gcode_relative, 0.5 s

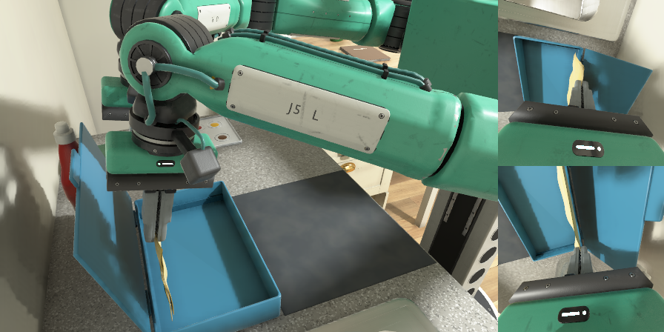R 780 -53 176, 22 -4 -97, 97 -9 22, 2. L 796 117 176, 23 0 -97, 97 -9 23, 2. Base. Camera 825 454 485, -34 -75 -57, -90 43 -2

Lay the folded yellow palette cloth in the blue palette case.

T1 G91 G1 X-13.5 Y4.0 Z-59.2 A-0.1 B-2.3 C0.4 S5.1
T2 G91 G1 X-17.5 Y2.8 Z-58.2 A-0.5 B-2.3 C0.0 S5.1
